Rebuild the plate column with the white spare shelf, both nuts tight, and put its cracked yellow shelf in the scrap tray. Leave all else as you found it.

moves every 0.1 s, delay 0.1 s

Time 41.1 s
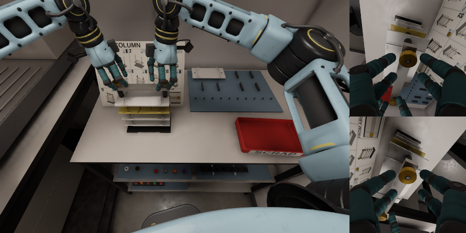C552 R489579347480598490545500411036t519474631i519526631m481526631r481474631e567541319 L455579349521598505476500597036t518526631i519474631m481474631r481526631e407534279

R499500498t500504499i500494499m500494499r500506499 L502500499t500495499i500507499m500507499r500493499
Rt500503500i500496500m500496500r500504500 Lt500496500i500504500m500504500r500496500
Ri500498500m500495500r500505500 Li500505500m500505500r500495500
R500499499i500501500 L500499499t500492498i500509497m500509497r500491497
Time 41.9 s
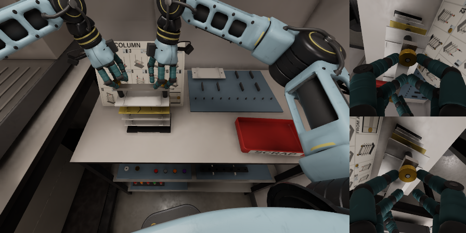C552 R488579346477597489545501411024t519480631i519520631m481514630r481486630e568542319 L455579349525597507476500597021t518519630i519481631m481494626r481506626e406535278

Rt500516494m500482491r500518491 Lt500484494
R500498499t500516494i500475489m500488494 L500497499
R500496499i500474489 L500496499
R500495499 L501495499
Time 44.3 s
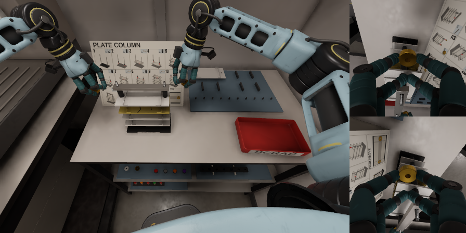C552 R507589357475597493527500404021t519482630i519519631m481506627r481494627e581547316 L433590349526596504487500599021t518518630i519481631m481494626r481506626e397540273

R501570504500513500500 L504571498500506500500
R498571503500513500500 L508571498500506500500
R497570502501512500500 L509570498500506500500
R497567501501511500500 L509567498501506500500
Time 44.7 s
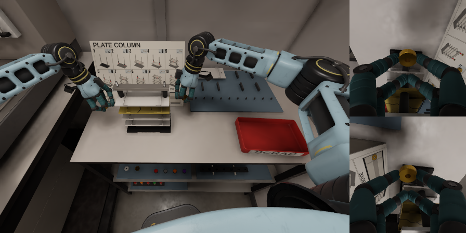C552 R507612359475597496513499401021t519482630i519519631m481506627r481494627e583554315 L434612349526597501494501600021t518518630i519481631m481494626r481506626e398549274

R497562501501511500500 L508561498501505500500
R497549501501509500500 L506548498501504500500
R498535500 L505534498
R498519499501503500500 L503519499
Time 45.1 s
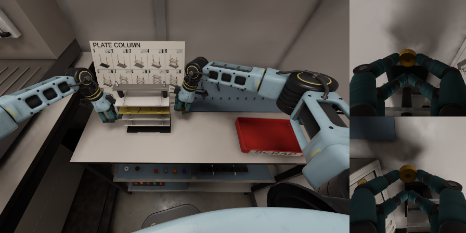C552 R507631360475597499502499400021t519482630i519519631m481506627r481494627e581562315 L436631348526596500499501600021t518518630i519481631m481494626r481506626e401558276

hold
hold
hold
hold
R500503500 L500503498
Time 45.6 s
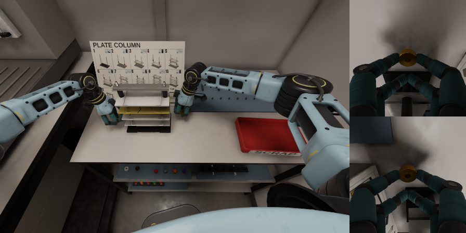C552 R506634360475597500500500400021t519482630i519519631m481506627r481494627e580564315 L436635349526597500500500600021t518518630i519481631m481494626r481506626e402561277

R500507500 L500507498
R501510500 L500510498
R500510499t500511497i500479492m500491496r500509496 L501510499t500488497i500520492m500507497r500492497
R500507499t500504499i500493498m500497499r500503499 Lt500496499i500507498m500502499r500497499
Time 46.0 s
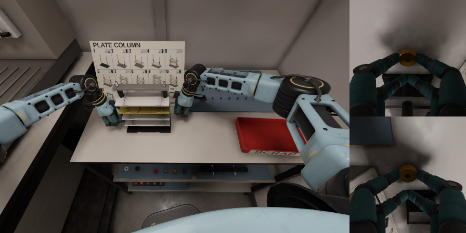C552 R506637361475597500500500400021t519482630i519519631m481506627r481494627e579565315 L437637348526597500500500600021t518518630i519481631m481494626r481506626e403562277

Rt500499500i500501500m500501500r500499500 L500503499t500501500i500499500m500499500r500501500
Rt500497500i500504500m500503500r500497500 L500501498t500503500i500497500m500497500r500503500
Rt500496500i500505500m500505500r500495500 Lt500505500i500495500m500495500r500505500
Rt500493500i500508500m500514502r500486502 L500501498500501500500t500507500i500492500m500487503r500513503
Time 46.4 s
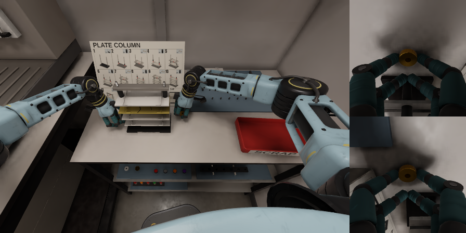C552 R506638361475597500500500400026t519479631i519521631m481508627r481492627e579566315 L436638349526597500500500600025t518521631i519480631m481492627r481508627e403563277

Ri500508500m500515503r500485503 Lt500508500i500491500m500486503r500514503
Rt500498500i500507500m500513503r500487503 Lt500507500i500492500m500487503r500513503
Ri500505500m500508502r500492502 L500501499500500500500t500506500i500493500m500491502r500509502
Rm500505501r500495501 Li500495501
